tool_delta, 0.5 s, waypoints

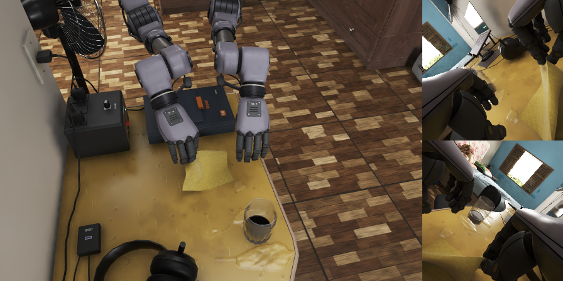R -51 632 513, 13 97 -23, 49 -26 -83, 0, tips 15 30 123, 20 44 123, 5 45 125, -11 47 121, -28 48 109. L 78 642 540, -1 98 -20, 7 20 98, 35, tips 15 -22 124, 23 -71 125, 5 -71 125, -13 -69 122, -33 -72 110. Base. Camera 733, 0 74 67, 100 0 0

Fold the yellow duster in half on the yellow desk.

R495465491514501498501t501507498i500499500m500500499r500500500l500501500 L513528503481500500503t500501500i500498500m500498500r499496500l499499500 B500500500
